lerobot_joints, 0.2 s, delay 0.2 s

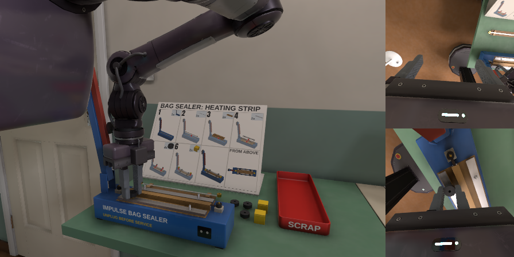R joints 93 16 -114 114 -67 -7 118, 334 -25 87, -1 0 -100, 93 -36 -1, 23. L joints 139 44 -132 97 -83 33 132, 494 290 347, 0 0 -100, 0 -100 0, 110. Torso joints 775. Base. Camera -130 -349 341, 92 33 -18, 34 -94 0
{"right_j1.pos": 93.0, "right_j2.pos": 15.6, "right_j3.pos": -114.3, "right_j4.pos": 114.3, "right_j5.pos": -67.0, "right_j6.pos": -6.8, "right_j7.pos": 118.0, "right_grip.pos": 21, "left_j1.pos": 139.3, "left_j2.pos": 43.7, "left_j3.pos": -131.6, "left_j4.pos": 96.6, "left_j5.pos": -82.9, "left_j6.pos": 32.6, "left_j7.pos": 132.2, "left_grip.pos": 100, "t1.pos": 775.5, "forward.pos": 0.0, "left.pos": 0.0, "turn_left.pos": 0.0}

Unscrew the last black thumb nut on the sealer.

{"right_j1.pos": 99.4, "right_j2.pos": 12.8, "right_j3.pos": -119.1, "right_j4.pos": 115.4, "right_j5.pos": -61.8, "right_j6.pos": -2.6, "right_j7.pos": 72.4, "right_grip.pos": 17, "left_j1.pos": 139.9, "left_j2.pos": 43.2, "left_j3.pos": -131.5, "left_j4.pos": 95.9, "left_j5.pos": -83.6, "left_j6.pos": 33.4, "left_j7.pos": 131.6, "left_grip.pos": 100, "t1.pos": 767.8, "forward.pos": 0.2, "left.pos": -0.1, "turn_left.pos": 0.0}
